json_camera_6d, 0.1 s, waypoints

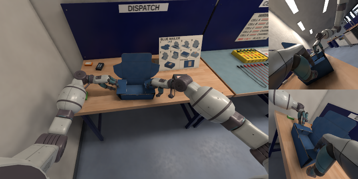R 140 12 822, -18 50 85, -72 -65 24, 47, tips 21 11 153, 22 104 155, 9 54 93. L -144 -16 833, 67 46 59, -74 46 48, 9, tips 22 -37 153, 23 -79 155, 8 -54 93. Base. Camera 695, 0 -65 -76
{"right": {"position": [0.140, 0.012, 0.822], "rotation": [-0.670, 0.568, -0.478, -0.721, -0.651, 0.237], "gripper": 0.047, "thumb": [0.021, 0.011, 0.153], "index": [0.022, 0.104, 0.155], "middle": [0.009, 0.054, 0.093]}, "left": {"position": [-0.144, -0.016, 0.833], "rotation": [0.046, 0.760, -0.649, -0.745, 0.459, 0.485], "gripper": 0.009, "thumb": [0.022, -0.037, 0.153], "index": [0.023, -0.079, 0.155], "middle": [0.008, -0.054, 0.093]}, "base": [0.000, 0.000, 0.000]}

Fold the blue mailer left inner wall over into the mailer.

{"right": {"position": [0.143, 0.003, 0.832], "rotation": [-0.532, 0.640, -0.555, -0.817, -0.559, 0.139], "gripper": 0.040, "thumb": [0.021, 0.017, 0.153], "index": [0.021, 0.099, 0.155], "middle": [0.009, 0.054, 0.089]}, "left": {"position": [-0.143, -0.006, 0.844], "rotation": [0.042, 0.756, -0.653, -0.765, 0.445, 0.466], "gripper": 0.000, "thumb": [0.022, -0.038, 0.153], "index": [0.026, -0.060, 0.149], "middle": [0.008, -0.054, 0.094]}, "base": [0.000, 0.000, -0.001]}
